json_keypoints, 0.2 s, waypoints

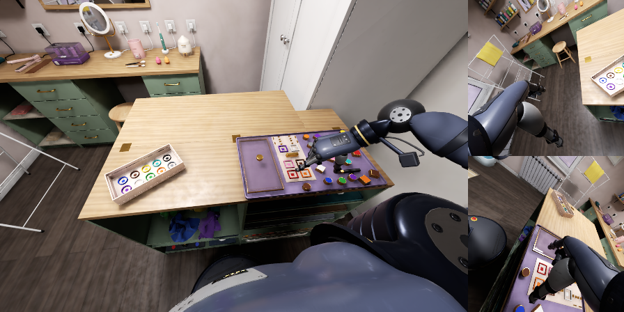R 279 -373 118, 0 0 -100, 42 91 0, 72, tips 15 -12 123, 15 105 124, 7 44 75, -10 40 67, -22 39 60. L 381 421 309, 0 0 -100, -97 -26 0, 96, tips 15 12 123, 21 -106 124, 4 -106 125, -13 -107 122, -28 -104 102. Camera 120 -28 533, 58 -23 -78, -37 -93 0
{"right": {"points": [279.9, -372.1, 238.2, 260.0, -414.0, 118.4, 299.0, -331.0, 118.0], "thumb": [15.1, -12.3, 123.0], "index": [15.1, 105.2, 123.8], "middle": [6.5, 43.7, 74.8], "ring": [-9.8, 40.1, 66.6], "little": [-21.7, 38.8, 59.7]}, "left": {"points": [380.1, 420.8, 429.5, 324.6, 405.7, 309.2, 436.6, 435.9, 309.7], "thumb": [15.0, 12.0, 123.1], "index": [21.1, -105.7, 124.2], "middle": [4.0, -106.2, 125.3], "ring": [-12.5, -106.9, 121.5], "little": [-28.2, -104.4, 102.2]}}

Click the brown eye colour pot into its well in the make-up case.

{"right": {"points": [279.9, -372.2, 236.1, 260.8, -413.4, 116.3, 298.3, -331.6, 115.9], "thumb": [14.9, -11.9, 123.1], "index": [15.1, 102.2, 124.8], "middle": [6.6, 43.7, 74.7], "ring": [-9.7, 39.9, 67.2], "little": [-21.5, 38.8, 59.5]}, "left": {"points": [380.0, 420.8, 429.5, 324.5, 405.8, 309.2, 436.5, 435.9, 309.7]}}
